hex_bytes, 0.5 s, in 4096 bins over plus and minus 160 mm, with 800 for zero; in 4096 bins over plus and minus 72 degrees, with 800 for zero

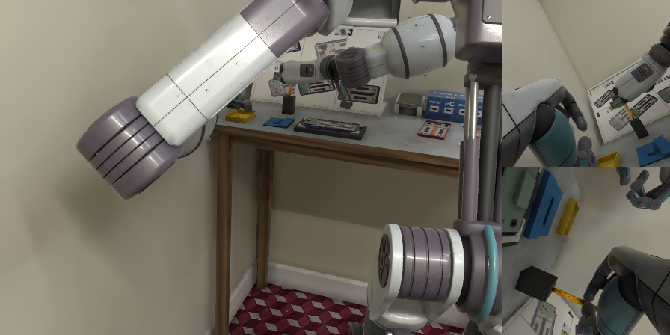R 127 316 1564, -14 20 97, -99 -2 -14, 0, tips 24 45 134, 28 67 135, 9 56 78. L -19 335 1387, 22 60 77, -9 80 -60, 3, tips 24 -41 133, 27 -75 135, 9 -54 93. Base. Camera 1254, 1 37 93, 100 -3 0

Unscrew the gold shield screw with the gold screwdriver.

827804805800800800FFF800800800800800800800800800800800800800800800F93800800800800800800800800800800800800
